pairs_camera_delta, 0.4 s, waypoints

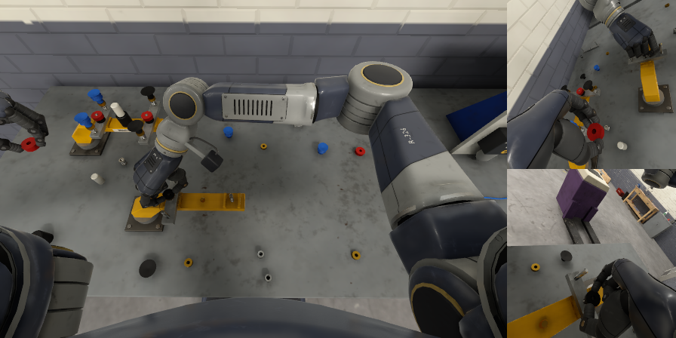R -191 62 497, -3 51 86, -77 53 -34, 10, tips 17 29 107, 18 62 107, 6 45 62, -11 43 56, -22 42 51. L -450 -54 435, 0 50 87, -83 49 -28, 22, tips 15 -27 124, 24 -63 126, 6 -64 125, -10 -43 56, -22 -42 51. Base. Head 0 60. Camera 589, 0 -50 -87

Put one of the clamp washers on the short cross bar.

R: position x=+0 y=+7 z=+12 grip=-10 thumb thumb_x=+1 thumb_y=+1 thumb_z=-2 index index_x=+1 index_y=-5 index_z=-2 middle middle_x=+0 middle_y=+0 middle_z=+0 ring ring_x=+0 ring_y=+0 ring_z=+0 little little_x=+1 little_y=+0 little_z=+0 | L: position x=+0 y=+0 z=+0 grip=-15 thumb thumb_x=+1 thumb_y=-9 thumb_z=-2 index index_x=-1 index_y=+5 index_z=-1 middle middle_x=+0 middle_y=+4 middle_z=-1 ring ring_x=+0 ring_y=+0 ring_z=+0 little little_x=+0 little_y=+0 little_z=+0 | base forward=+0 left=+0 turn_left=+0.0
